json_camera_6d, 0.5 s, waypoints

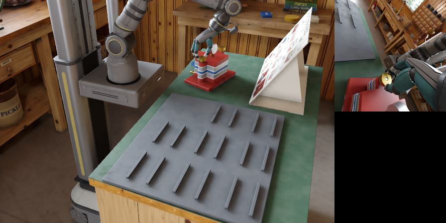R 136 -214 1294, 0 84 55, -99 8 -11, 15, tips 5 26 103, 18 55 106, 4 53 105. Base. Camera 657, -1 -84 -55
{"arm": {"position": [0.136, -0.214, 1.294], "rotation": [0.138, 0.544, -0.828, -0.990, 0.079, -0.113], "gripper": 0.015, "thumb": [0.005, 0.026, 0.103], "index": [0.018, 0.055, 0.106], "middle": [0.004, 0.053, 0.105]}, "base": [0.000, 0.000, 0.000]}

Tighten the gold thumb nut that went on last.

{"arm": {"position": [0.137, -0.212, 1.293], "rotation": [0.145, 0.540, -0.829, -0.989, 0.084, -0.118], "gripper": 0.040, "thumb": [0.011, 0.010, 0.104], "index": [0.018, 0.068, 0.105], "middle": [0.003, 0.068, 0.105]}, "base": [0.000, 0.000, 0.000]}
